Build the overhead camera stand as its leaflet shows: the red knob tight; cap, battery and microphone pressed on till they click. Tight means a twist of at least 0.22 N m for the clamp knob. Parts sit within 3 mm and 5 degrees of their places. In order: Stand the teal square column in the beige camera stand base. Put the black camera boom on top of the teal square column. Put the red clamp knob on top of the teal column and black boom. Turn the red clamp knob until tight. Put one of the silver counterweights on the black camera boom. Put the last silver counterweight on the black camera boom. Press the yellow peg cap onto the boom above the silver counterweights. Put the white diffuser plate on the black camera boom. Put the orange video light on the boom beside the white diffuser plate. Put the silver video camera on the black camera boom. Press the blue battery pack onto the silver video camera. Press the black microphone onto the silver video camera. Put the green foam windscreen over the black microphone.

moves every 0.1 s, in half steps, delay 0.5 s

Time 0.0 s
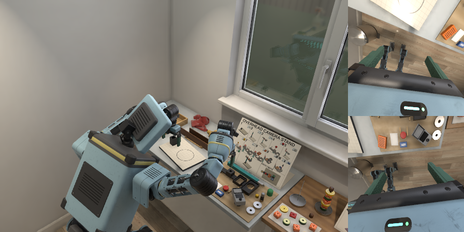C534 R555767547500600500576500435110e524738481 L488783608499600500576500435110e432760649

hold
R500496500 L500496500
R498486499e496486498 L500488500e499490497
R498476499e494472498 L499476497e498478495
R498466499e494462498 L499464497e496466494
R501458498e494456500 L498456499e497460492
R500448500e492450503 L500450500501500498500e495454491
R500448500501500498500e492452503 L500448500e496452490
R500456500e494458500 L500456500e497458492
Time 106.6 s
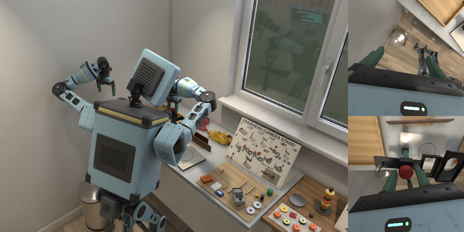C534 R491767671499600499585500448047e541715613 L379745692499600500588501452110e318724662

R500500500498398499500
R500500500500396500500
R500500500500396500500e502508501
R500500500500398500500
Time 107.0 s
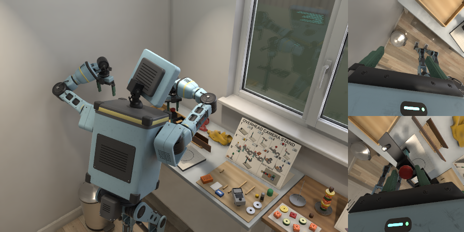C534 R492767671499600500594501534047e542719614 L379745692499600500588501452110e318724662

R500500500498398499500
R500500500498396499500e499508502
R497500501500396500500
R498500499500398500500
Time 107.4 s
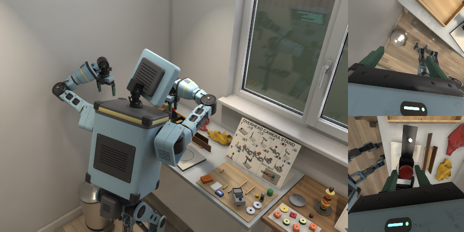C534 R492767671499600500542500591047e543721614 L379745692499600500588501452110e318724662

R500502500498398499500e502510501
R500500500500396500500
R500500500499396502500e499502502
R500498500500398500500
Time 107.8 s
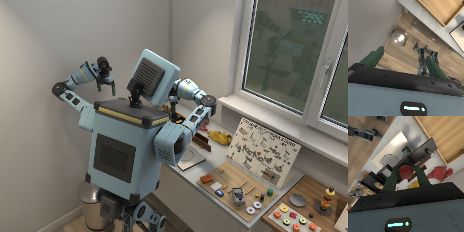C534 R491767671500600500466500594047e542723615 L379745692499600500588501452110e318724662

R500500500500398500500
R500502500498396499500
R499500502500404500500
R500500500500442500500
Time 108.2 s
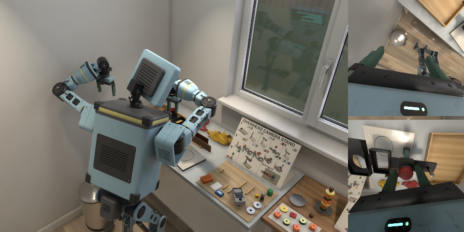C534 R491767671499600499409500541047e542725615 L379745692499600500588501452110e318724662

R501500498500480500500
R500500500
R500500500500500500460
R500500500500500500460
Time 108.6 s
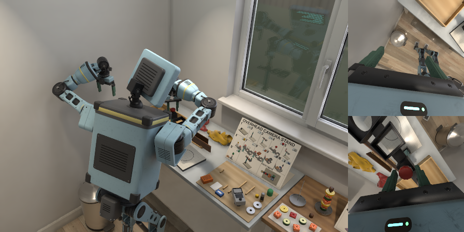C534 R492767671500600500403500475047e542727616 L379745692499600500588501452110e318724662

R500500500500500500460
R500500500500500500490
R500500500500500500490
R500500500500500500490
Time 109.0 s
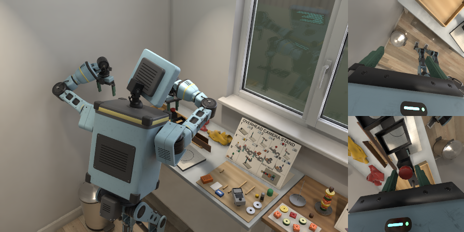C534 R492767671500600500409500458043e542728616 L379745692499600500588501452110e318724662

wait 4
R500500500500544500500e501492498
R500500500500586500500
R500500500500600500500e502492497
R500500500500600500500
R500500500500600500500e498488499
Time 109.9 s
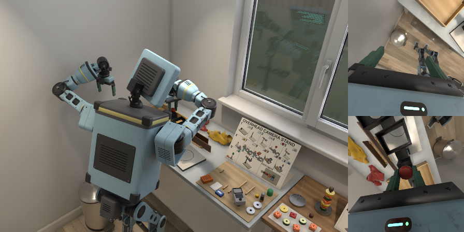C534 R492767671500600500409500458033e542728616 L379745692499600500588501452110e318724662

R500500500501600498500
R502500501501600498500
R502500501501600498500
R500500500501600498500e498486499
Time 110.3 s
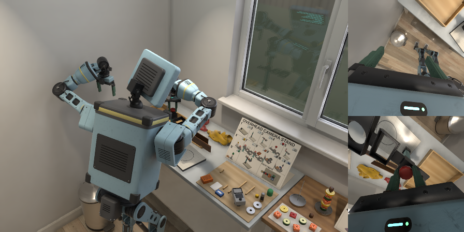C534 R491767671499600499404499527033e542726616 L379745692499600500588501452110e318724662

R500500500500600500500
R500500500500600500500
R500500500500600500500e499488497
R500500500501600498500
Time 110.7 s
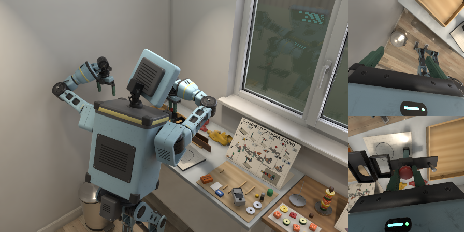C534 R491767671499600499450500586033e542725615 L379745692499600500588501452110e318724662

R503500499501600498500
R503500499503600499500e502490497
R502500501503600499500
R502500501501600498500e497482498
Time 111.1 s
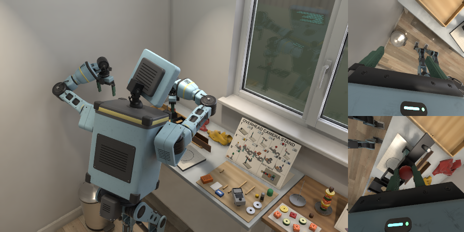C534 R491767671499600499524501597033e542722615 L379745692499600500588501452110e318724662

R503500499502600497500
R503500499502600497500
R503500499499600497500
R503500499499602497500e493480500
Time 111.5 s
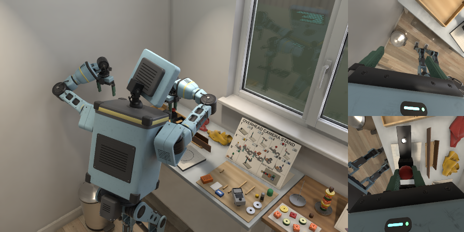C534 R491767671498600499584502554033e542720614 L379745692499600500588501452110e318724662

R503500499499596497500
R501500498499570497500
R501500498498546496500
R503500499498534496500
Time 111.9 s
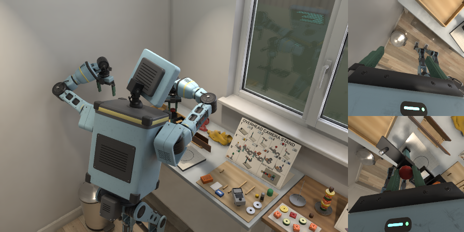C534 R491767671498600500598502481033e542718614 L379745692499600500588501452110e318724662

R503500499498530496500
R501500498498530496500e493486500
R501500498497530498500
R501500498498524499500
